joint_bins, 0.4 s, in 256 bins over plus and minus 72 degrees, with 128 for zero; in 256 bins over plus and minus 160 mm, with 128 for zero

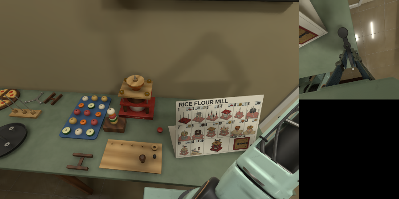R joints 46 43 -23 102 25 40 -83, 259 -448 57, 0 0 -100, 1 -100 0, 16. Torso joints 450. Base. Head 4 46. Camera 0 141 707, 69 5 -72, 7 -100 0

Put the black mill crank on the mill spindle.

125 123 128 130 126 130 128 13 128 128 128 128 128 128
